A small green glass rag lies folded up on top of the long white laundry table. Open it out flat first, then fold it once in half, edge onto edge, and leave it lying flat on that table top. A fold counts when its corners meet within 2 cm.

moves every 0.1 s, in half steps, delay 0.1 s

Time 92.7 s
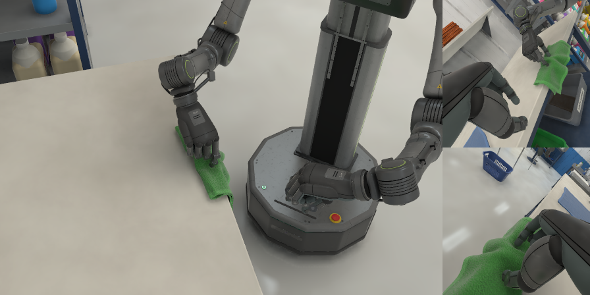C548 R496778490501600501549500413033t518521648i518592649m507552580r488548572l475548565e507754584 L551748428462592501582534453014t518466648i518422649m508448588r488452578l475453571e638729476

Rm500500503r500500502l500500502
Rm500500503r500500503l500499502
Rt499501500m500500503l501499502
Ri499500500r500500502l501499502
Rm500500502
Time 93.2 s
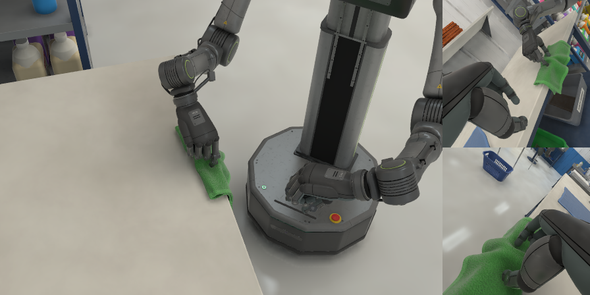C548 R496778490501600501549500413033t518521648i518592649m507552585r488549575l475547568e507754584 L551748428462592501582534453014t518466648i518422649m508448588r488452578l475453571e638729476

Rm500500502r500500502l500500501
Rl500500501
R488502500500506502500
R470500493498514502500
R452500488498520502500
R442502486498524500500m500500501
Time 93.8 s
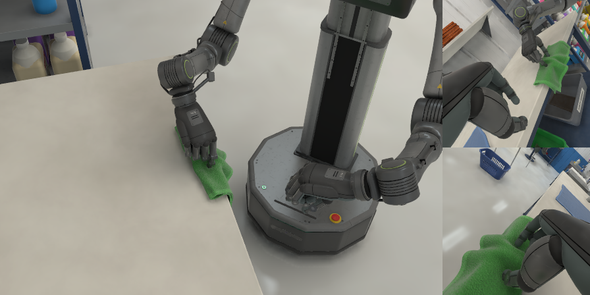C548 R494778490500600500545500411032t518522648i518592649m507552586r488549577l475547569e506754584 L551748428462592501582534453014t518466648i518422649m508448588r488452578l475453571e638729476

R438502486500522500500l500500501
R438502486500520502500
R436500484500516502500
R438500484500512502500
